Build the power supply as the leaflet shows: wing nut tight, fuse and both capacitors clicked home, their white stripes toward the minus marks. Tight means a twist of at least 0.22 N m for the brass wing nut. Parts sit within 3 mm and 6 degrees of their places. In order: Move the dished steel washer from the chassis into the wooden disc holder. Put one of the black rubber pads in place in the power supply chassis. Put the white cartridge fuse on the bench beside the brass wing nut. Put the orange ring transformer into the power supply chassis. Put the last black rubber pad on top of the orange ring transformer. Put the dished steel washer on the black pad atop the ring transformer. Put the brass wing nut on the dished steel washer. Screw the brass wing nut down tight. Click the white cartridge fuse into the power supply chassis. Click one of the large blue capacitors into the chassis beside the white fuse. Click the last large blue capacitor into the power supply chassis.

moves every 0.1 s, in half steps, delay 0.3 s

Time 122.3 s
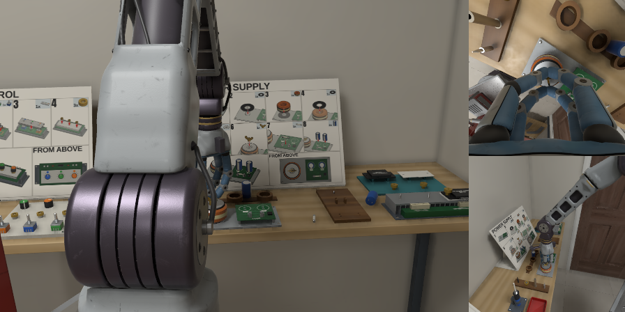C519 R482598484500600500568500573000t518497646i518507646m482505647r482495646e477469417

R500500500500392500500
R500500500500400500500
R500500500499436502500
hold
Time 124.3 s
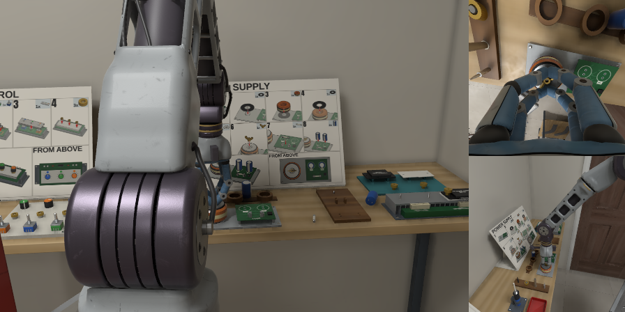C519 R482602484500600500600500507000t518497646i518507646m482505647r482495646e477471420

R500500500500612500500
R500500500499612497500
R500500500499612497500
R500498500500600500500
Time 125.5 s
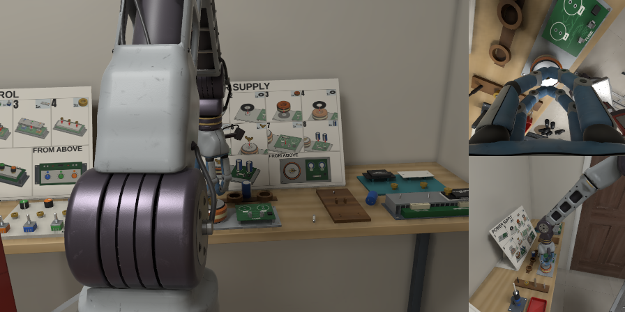C519 R482598484500600500570500429000t518497646i518507646m482505647r482495646e477469417

R500500500502392501500
R500500500502392501500
R500500500500392500500
R500500500500392500500
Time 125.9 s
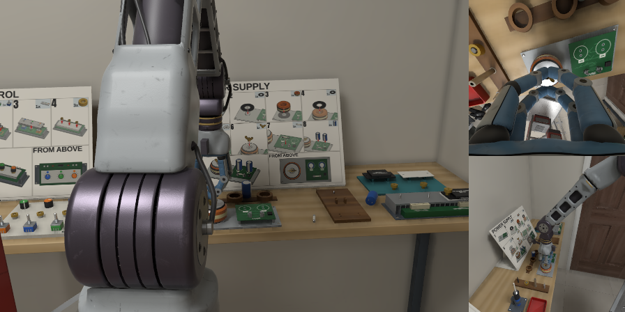C519 R482598484500600500600500502000t518497646i518507646m482505647r482495646e477469417

R500500500500392500500
R500500500500392500500
R500500500499392502500
R500500500499392502500
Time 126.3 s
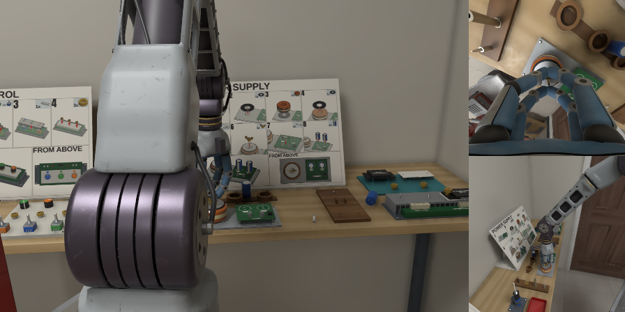C519 R482598484500600500568500573000t518497646i518507646m482505647r482495646e477469417

R502500501500394500500
R500500500500400500500
R500500500500436500500
hold
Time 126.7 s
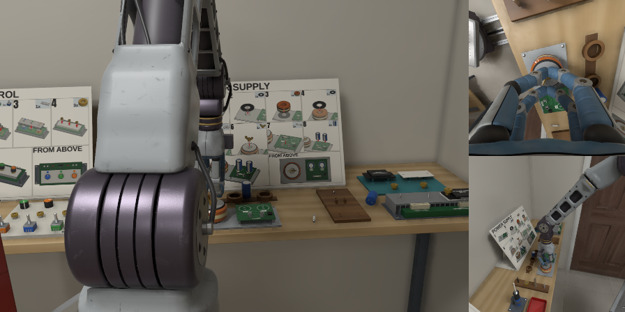C519 R482598484500600500495500600000t518497646i518507646m482505647r482495646e477469417

hold
R500500500500500500500
hold
R500502500
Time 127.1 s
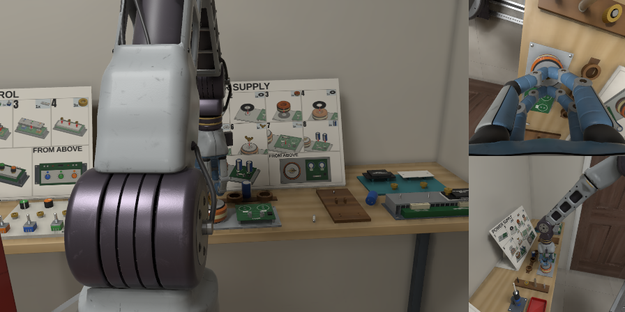C519 R482598484500600500467500594000t518497646i518507646m482505647r482495646e477469417

R500516500500506500500
R500528500500518500500
R500522500500554500500
R498508499500590500500
R500500500500608500500
R500500500500612500500
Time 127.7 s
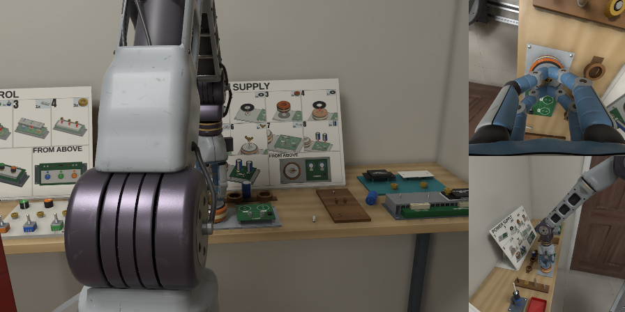C519 R482602484500600500485500599000t518497646i518507646m482505647r482495646e477471420

R500500500500612500500
R500500500500610500500
R500502500500610500500
R500500500498612499500
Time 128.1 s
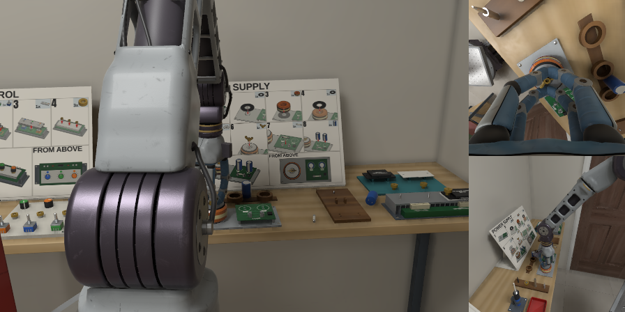C519 R482602484499600500562500578000t518497646i518507646m482505647r482495646e477471420

R500500500498612499500
R500500500501612498500
R501500498501612498500
R500500500500610500500
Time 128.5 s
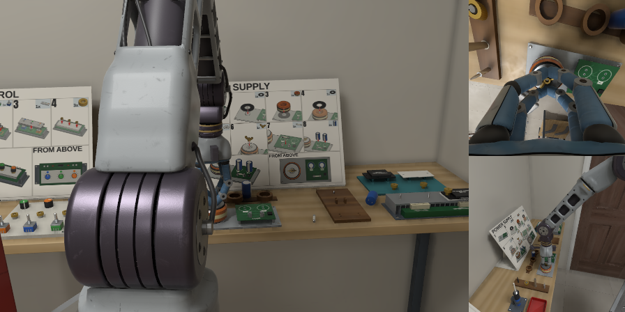C519 R482602484499600500600501508000t518497646i518507646m482505647r482495646e477471420

R500502500500610500500
R500500500498612499500
R500500500498612499500
R500498500500602500500
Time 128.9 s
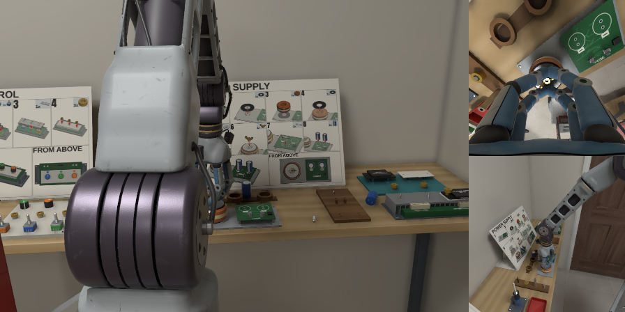C519 R482602484500600500573500432000t518497646i518507646m482505647r482495646e477471420

R500484500500550500500
R500474500500488500500
R500480500500436500500
R500492500500406500500
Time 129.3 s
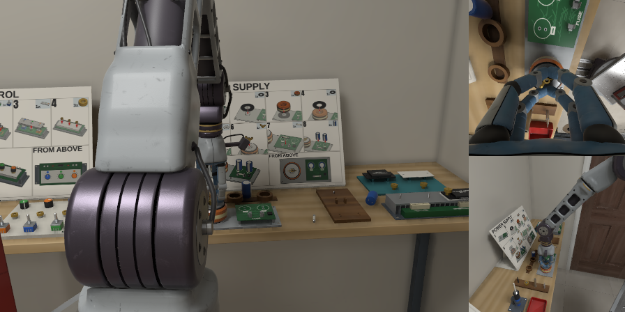C519 R482601484500600500517500402000t518497646i518507646m482505647r482495646e477470419

R500498500500394500500
R500500500500392500500
R500500500500392500500
R500500500502392501500
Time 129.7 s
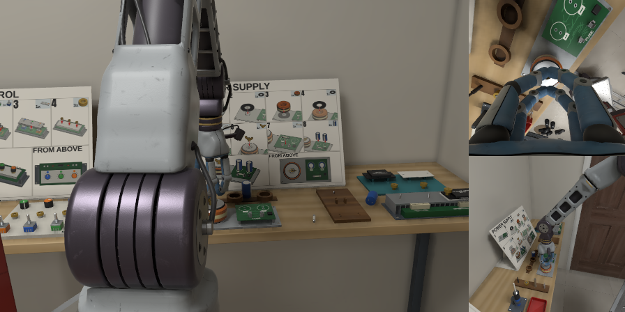C519 R482598484500600500570500429000t518497646i518507646m482505647r482495646e477469417

R500500500501392503500
R500500500499394502500
R500500500500392500500
R500500500500392500500
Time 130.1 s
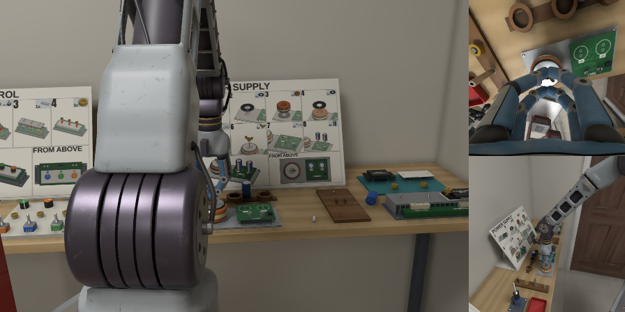C519 R482598484500600500600500502000t518497646i518507646m482505647r482495646e477469417

R500500500500392500500
R500500500500392500500
R500500500500392500500
R500500500500392500500
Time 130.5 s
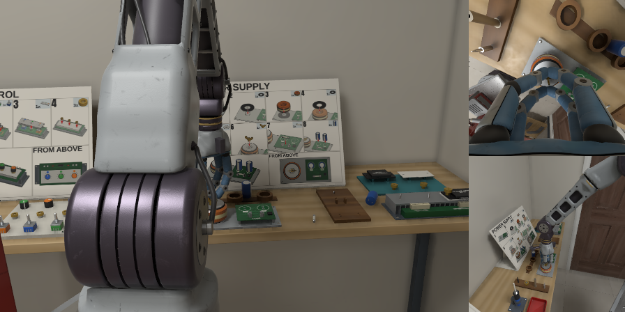C519 R482598484500600500568500573000t518497646i518507646m482505647r482495646e477469417

R500500500499392502500
R500500500499400502500
R502500501500438500500
R500500500500476500500
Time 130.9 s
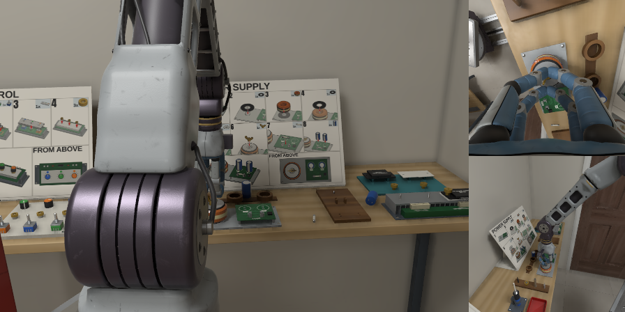C519 R482598484500600500494500600000t518497646i518507646m482505647r482495646e477469417

hold
hold
R500516500500508500500
R500530500500518500500
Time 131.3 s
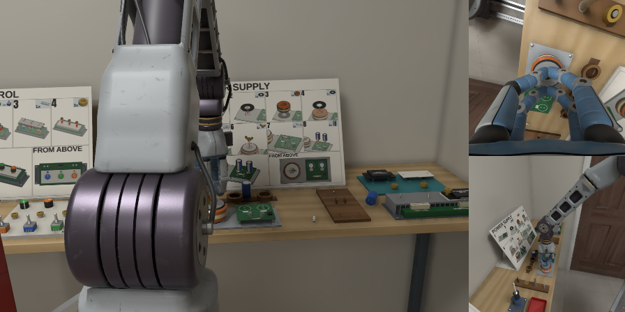C519 R482598484500600500466500594000t518497646i518507646m482505647r482495646e477469417

R500524500500540500500
R500506500500562500500
R500500500500574500500
R500500500500576500500
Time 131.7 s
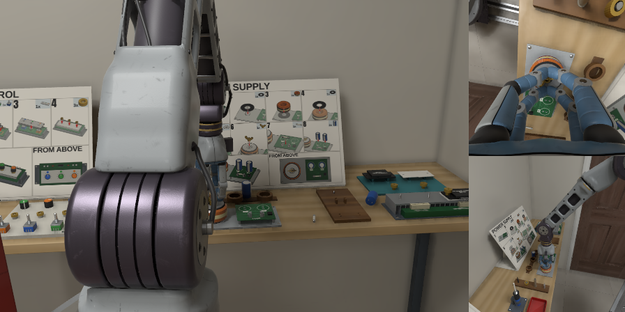C519 R482603484500600499481500598000t518497646i518507646m482505647r482495646e477471420

R500500500501576498500
R500500500501574498500
R500500500500570500500
R500500500500564500500
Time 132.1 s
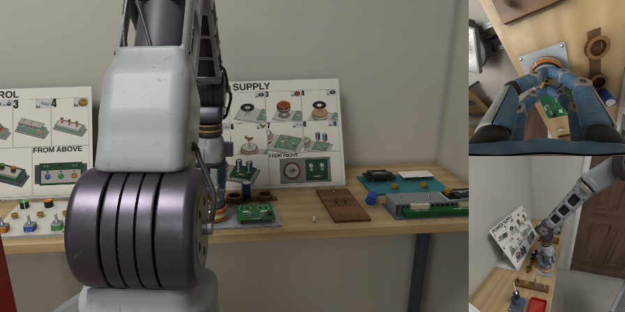C519 R482602484500600500529500596000t518497646i518507646m482505647r482495646e477471420

R500500500500560500500
R500500500500560500500
R500500500500560500500
R500500500500560500500
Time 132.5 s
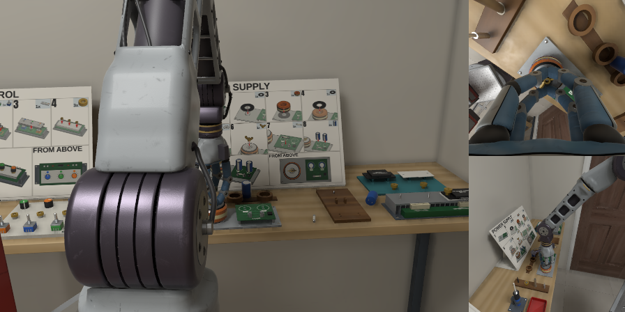C519 R482602484500600500576500565000t518497646i518507646m482505647r482495646e477471420

R500500500500560500500
R500500500500560500500
R500500500500560500500
R501500498500560500500
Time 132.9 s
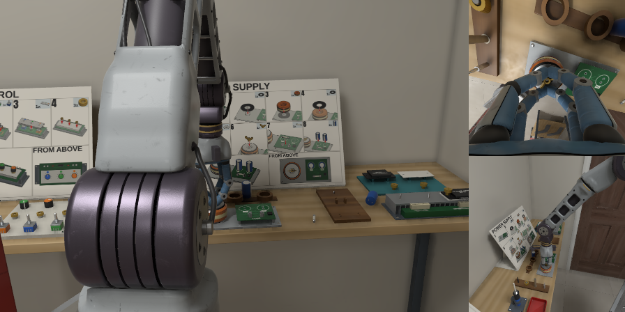C519 R482602484499600500597501526000t518497646i518507646m482505647r482495646e477471420

R501500498500560500500
R500500500498560499500
R500500500498560499500
R500500500500560500500
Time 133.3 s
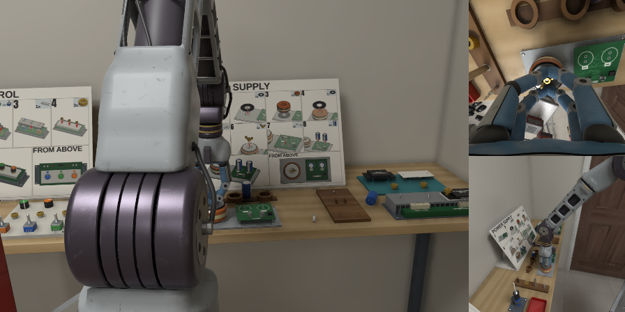C519 R482602484499600500598501481000t518497646i518507646m482505647r482495646e477471420

R500500500500560500500
R500500500500560500500
R500500500501560498500
R501500498500558500500
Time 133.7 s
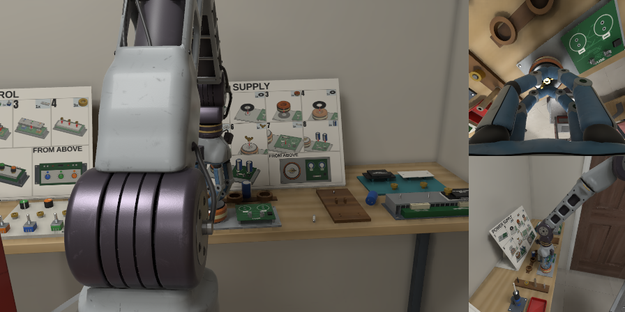C519 R482602484499600500584501445000t518497646i518507646m482505647r482495646e477471420

R500500500500544500500
R500500500498530499500
R500500500498522499500
R500500500500520500500
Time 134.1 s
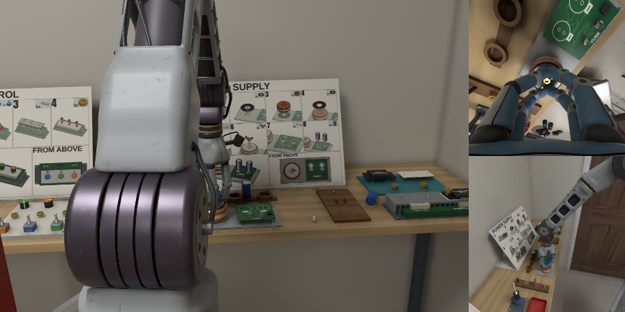C519 R482602484499600500552501415000t518497646i518506646m482505647r482496646e477471420

R500500500500522500500
R501500498500522500500
R500500500500522500500
R500500500500522500500
